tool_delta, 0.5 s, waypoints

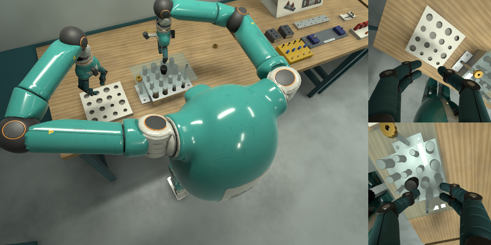R -34 730 701, -1 100 0, -18 0 98, 39, tips 0 -29 146, 12 28 146, -12 28 146. L -285 700 491, 0 100 1, 58 -1 82, 32, tips 0 25 146, 12 -24 146, -12 -24 147. Base. Camera 1771, 7 89 44, 100 -8 0

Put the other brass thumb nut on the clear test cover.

R394564526501500439501t500499500i500500500m500500500 L500500500500500500501t500500500i500500500m500500500 B500500500
